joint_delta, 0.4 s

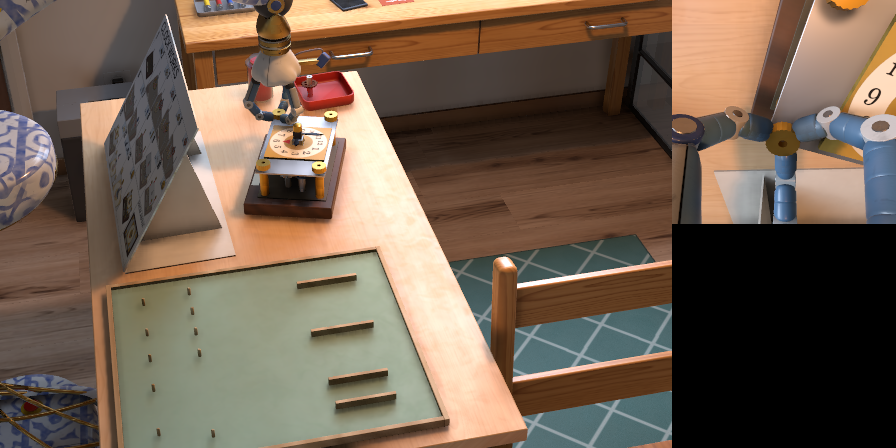R joints -28 63 -25 62 26 60 121, 640 163 83, 0 1 -100, -49 -87 0, 18, tips 0 -18 132, 14 8 132, -13 9 133. Torso joints 583. Base. Camera 420 -1661 1183, 14 79 -59, 98 -19 -2

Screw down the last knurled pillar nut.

R500500500499500501502509t500495500i505503500m494503500 B500500500
